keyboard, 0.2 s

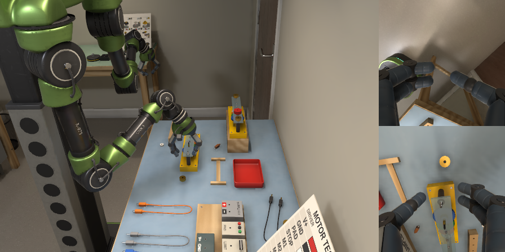R -54 740 1046, -1 100 1, -99 -1 12, 49, tips 0 -34 146, 12 33 146, -12 33 147. L -267 710 1789, 0 100 0, 89 0 46, 22, tips 0 20 130, 12 -19 130, -12 -19 131. Base. Camera 851, -3 51 86, 100 5 0

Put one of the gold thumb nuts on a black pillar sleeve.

R> a8 f22 s20
